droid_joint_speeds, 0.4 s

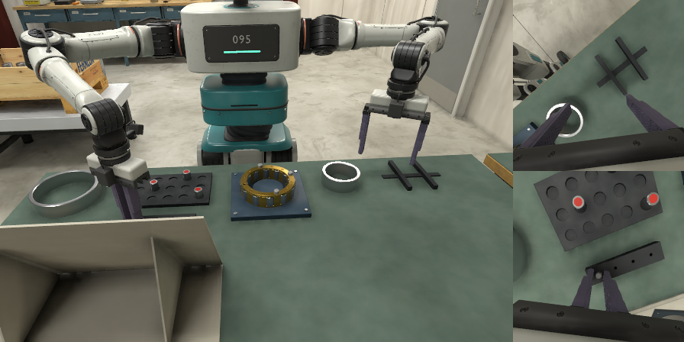R joints 98 49 -111 97 -87 75 -105, 481 -267 892, 0 0 -100, 47 88 0, 22. L joints 116 91 -115 128 90 -91 9, 316 384 952, 0 0 -100, 47 88 0, 122. Torso joints 382. Base. Camera 1078 24 1405, -84 1 -55, 2 100 -2

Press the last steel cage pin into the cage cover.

[0.00, 0.00, 0.00, 0.00, 0.00, 0.00, 0.00, 1.00, 0.00, 0.00, 0.00, 0.00, 0.00, 0.00, 0.00, 0.05, 0.000, 0.000, 0.000, 0.000]
